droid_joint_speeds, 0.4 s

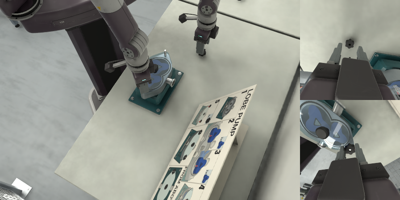R joints -40 46 19 93 0 22 -45, 371 77 138, 0 0 -100, 100 -8 0, 32. L joints 44 23 74 80 5 3 -9, 253 376 57, 0 0 -100, 64 -77 1, 49. Torso joints 893. Base. Camera 852 -23 943, -46 11 -88, 38 92 -8

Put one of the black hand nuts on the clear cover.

[0.00, 0.00, 0.01, -0.01, 0.01, 0.01, 0.58, 0.71, 0.00, 0.00, 0.00, 0.00, 0.00, 0.00, 0.00, 0.48, 0.000, 0.000, 0.000, 0.000]
